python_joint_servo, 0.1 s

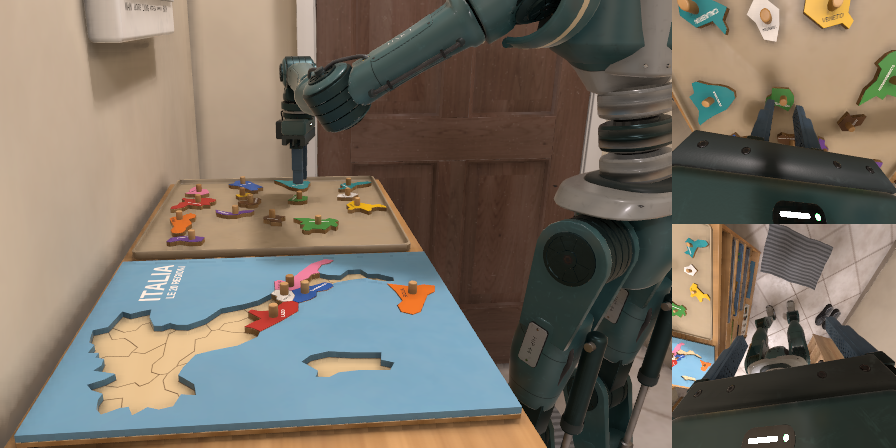R joints 96 34 -61 118 -69 115 -90, 332 -120 386, 0 0 -100, 0 -100 0, 110. L joints 45 40 -45 79 -125 95 70, 516 309 64, 0 0 -100, -71 70 0, 27. Torso joints 497. Base. Camera -531 973 375, 77 -55 -32, -59 -81 0
right.servo_j([1.674, 0.595, -1.068, 2.065, -1.202, 2.011, -1.566])
right.gripper.move(0.110)
left.servo_j([0.792, 0.693, -0.781, 1.378, -2.177, 1.655, 1.215])
left.gripper.move(0.027)
torso.move(0.497)
base.move(0.000, 0.000, 0.000)

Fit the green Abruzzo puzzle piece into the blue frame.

left.servo_j([0.786, 0.692, -0.783, 1.373, -2.181, 1.644, 1.214])
